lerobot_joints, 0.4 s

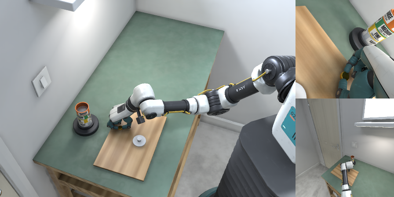R joints 16 25 94 15 -74 16, 521 -401 8, 0 0 -100, 97 -26 0, 7, tips 18 31 106, 18 61 108, 6 44 70, -10 40 62, -21 39 56. Torso joints 387. Base. Camera 661 352 1103, -21 -61 -76, -95 32 1
{"j1.pos": 16.4, "j2.pos": 25.2, "j3.pos": 94.4, "j4.pos": 15.4, "j5.pos": -74.0, "j6.pos": 16.5, "grip.pos": 7, "thumb_x.pos": 18.1, "thumb_y.pos": 30.8, "thumb_z.pos": 106.2, "index_x.pos": 18.1, "index_y.pos": 61.0, "index_z.pos": 108.2, "middle_x.pos": 6.2, "middle_y.pos": 43.6, "middle_z.pos": 69.8, "ring_x.pos": -9.8, "ring_y.pos": 40.0, "ring_z.pos": 61.7, "little_x.pos": -20.5, "little_y.pos": 39.5, "little_z.pos": 55.6, "t1.pos": 387.4, "forward.pos": 0.0, "left.pos": 0.0, "turn_left.pos": 0.0}

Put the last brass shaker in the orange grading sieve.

{"j1.pos": 20.5, "j2.pos": 28.4, "j3.pos": 100.6, "j4.pos": 18.4, "j5.pos": -83.7, "j6.pos": 18.0, "grip.pos": 0, "thumb_x.pos": 18.1, "thumb_y.pos": 34.6, "thumb_z.pos": 103.7, "index_x.pos": 18.6, "index_y.pos": 53.3, "index_z.pos": 105.5, "middle_x.pos": 6.3, "middle_y.pos": 43.7, "middle_z.pos": 65.8, "ring_x.pos": -9.7, "ring_y.pos": 41.0, "ring_z.pos": 57.0, "little_x.pos": -21.0, "little_y.pos": 40.5, "little_z.pos": 52.4, "t1.pos": 387.5, "forward.pos": 0.0, "left.pos": 0.0, "turn_left.pos": 0.0}
